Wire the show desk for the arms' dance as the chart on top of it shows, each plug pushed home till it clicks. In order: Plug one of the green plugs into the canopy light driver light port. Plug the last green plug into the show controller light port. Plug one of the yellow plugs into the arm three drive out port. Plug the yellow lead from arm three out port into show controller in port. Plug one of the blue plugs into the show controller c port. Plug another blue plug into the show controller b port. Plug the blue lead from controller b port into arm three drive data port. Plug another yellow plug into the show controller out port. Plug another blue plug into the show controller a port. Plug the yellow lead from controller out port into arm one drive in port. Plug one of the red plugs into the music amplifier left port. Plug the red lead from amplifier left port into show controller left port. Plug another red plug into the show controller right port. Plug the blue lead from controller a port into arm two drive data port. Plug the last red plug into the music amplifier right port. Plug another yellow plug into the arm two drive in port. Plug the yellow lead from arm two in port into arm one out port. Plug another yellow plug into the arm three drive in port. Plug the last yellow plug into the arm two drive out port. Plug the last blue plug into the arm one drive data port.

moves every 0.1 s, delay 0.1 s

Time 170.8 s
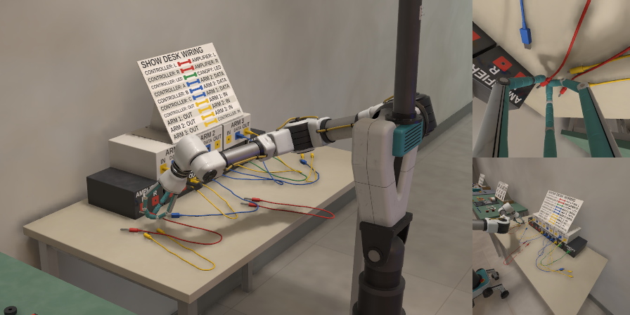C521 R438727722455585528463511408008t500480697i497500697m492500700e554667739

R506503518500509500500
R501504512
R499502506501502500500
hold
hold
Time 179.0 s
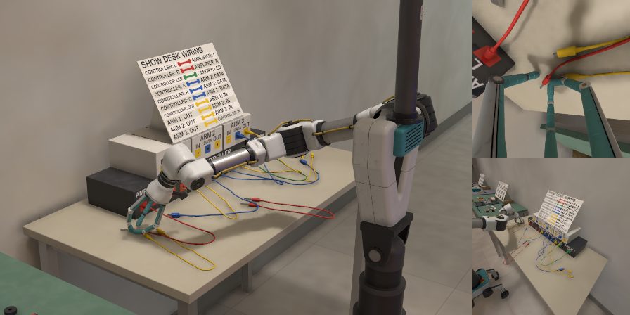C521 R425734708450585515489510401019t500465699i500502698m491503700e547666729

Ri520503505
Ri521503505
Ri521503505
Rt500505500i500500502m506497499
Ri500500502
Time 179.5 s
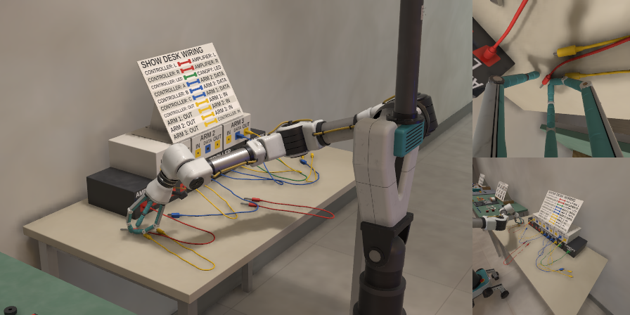C521 R425733708450586514489510401018t500465699i502501698m492504700e547666729

Rt500505500
Rt500505500
Rt500505500
R500508501t500505500
R500509501t500505500
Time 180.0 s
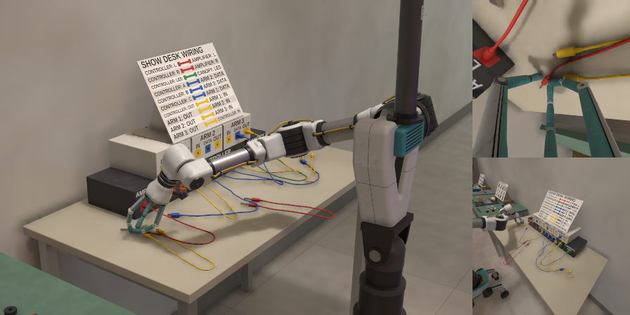C521 R425734708450586514489510401013t500474699i497499698m490503702e547666729

Rt500505500
R501509500t500501500i503502502
Rt500511497i491495496m521491491
Rt500522492i480488487m534482482
Rt500531487i473484481m542475474
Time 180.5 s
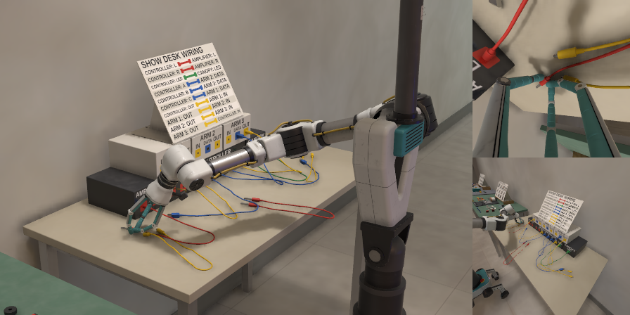C521 R425735708450585514489510401015t500477700i493496696m492505701e547666729

Rt500525490i482489487m538478477
Rt500523491i493496496
R503504500t500519493i501500502m514481490
R502495501t500507499i502505506m507492499
R505487499i502505505
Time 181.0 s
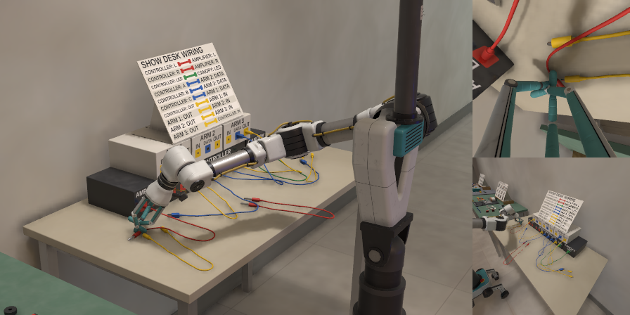C521 R425735708450585515489511401033t500502690i467477678m525490683e547666729

R510479497500501500500t500508497m508491496
R521473498499502501500t500508497i501503502m507490494
R534472502497503502500
R546477510496504502500t500508497
R554480516495505502500
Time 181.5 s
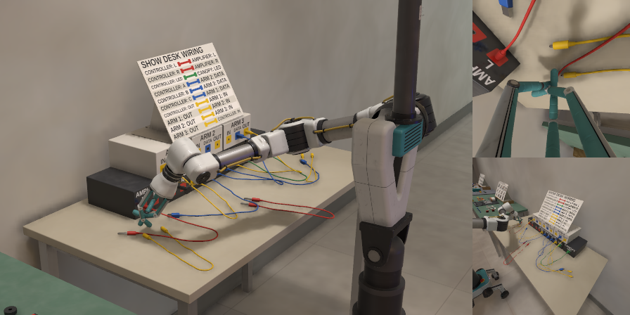C521 R432726709449585515486509401036t500505691i467478680m528491686e554665739

R558482520495506502500i504505503m502492495e547503545
R560482521494507503500t500505498i508507505m499494498e551502543
R560484522494507503500t500497501i515511510m491498503
R560486524493507503500t500489505i524515515m482502509
R559488527493508503500t500484507i530518518m476505511
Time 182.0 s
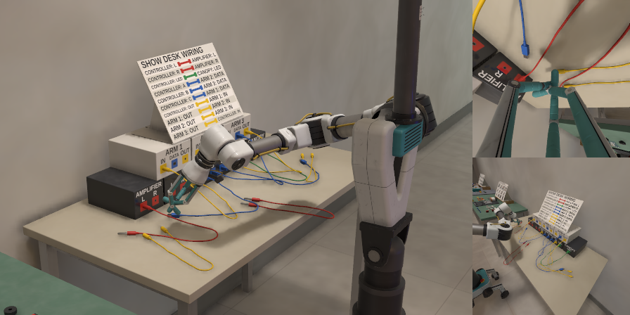C521 R453720717447584513478501402033t500505691i468480680m526493687e570667753

R557491530492508503500i523515513m484503506
R555495534493508503500
R552499539493508503500i509507505m499496500
R543503545493508503500
R531507551493507503500m500495499
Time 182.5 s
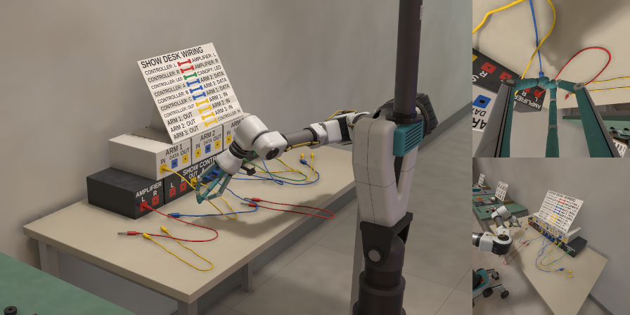C521 R478717732444582510467489406007t500488699i490493693m504503698e601668767

R512512554493507503500t500503501i512509506m494498501
R492517552494507503500
R473519544494507503500t500504500i512508506
R460519534495506503500t500506500e478505495
R455515523496505503500
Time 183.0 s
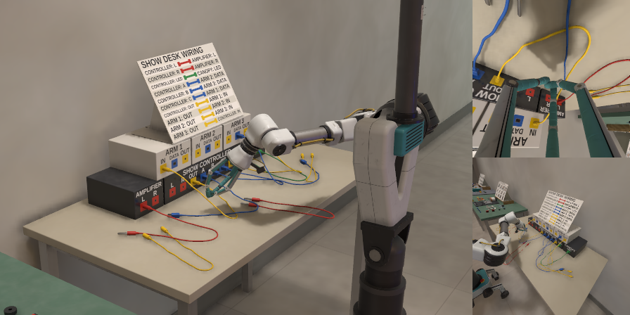C521 R478723752441581508458478412005t500491700i491495695m498507700e607669769

R457510514497504502500t500506499
R465506507t500506498i506502503m506491497
R473504505499502501500t500506497
R483502504
hold
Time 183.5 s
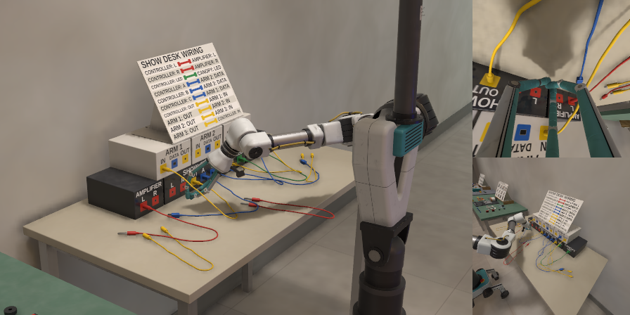C521 R463727758440580507455474414004t500493700i491497695m497507701e597670766

R497499501
Ri506502503
hold
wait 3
R507497495
R515495492
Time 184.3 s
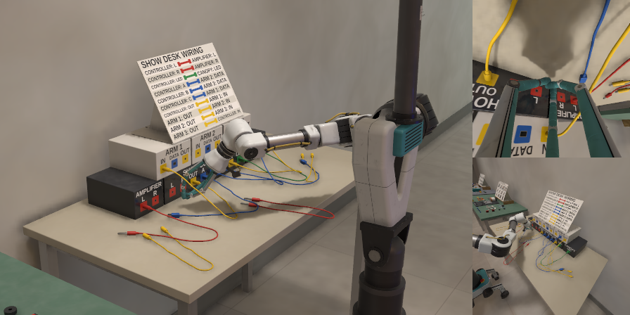C521 R461727759440580507455474415004t500493700i491496695m498507701e596670765

R527492487501499500500
R535488482502497499500
R542484473503494499500
R544481464505492498500
R537479453506490497500
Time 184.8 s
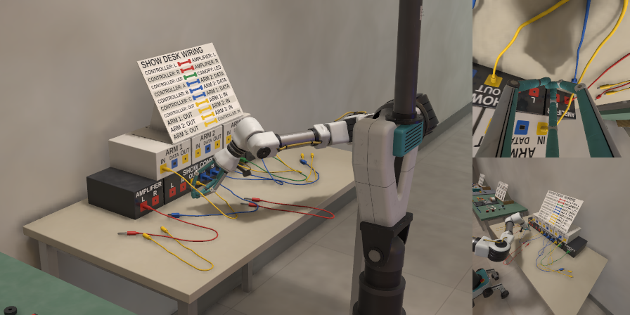C521 R473723752440580507458476413004t500493700i491496695m498507701e607669769

R523478446507488497500
R499482443508486497500
R476489444508485496500t500516494i492493496m519484490e455496491
R457495448509485496500t500527488i479486487m531476480e439496485
R447499454509484496500t500531485i475484483m536474476
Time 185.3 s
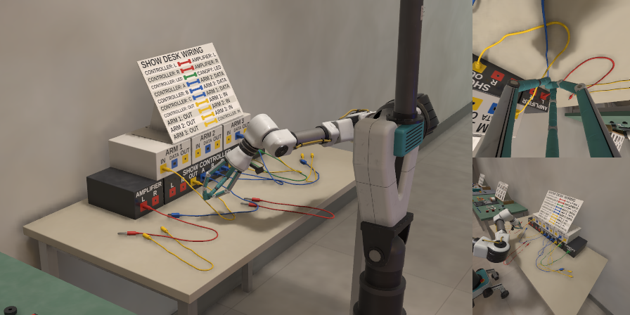C521 R478717733442581505472486405004t500493700i490496694m499506700e602668768

R442503459509484496500i485490489m521479483
R440505464509484497500t500493504i527515516m481502509
R438507468509485497500t500487507i535519521m472507515
R437509471509486498500t500488506i535519519m473506513
R437510474508487498500
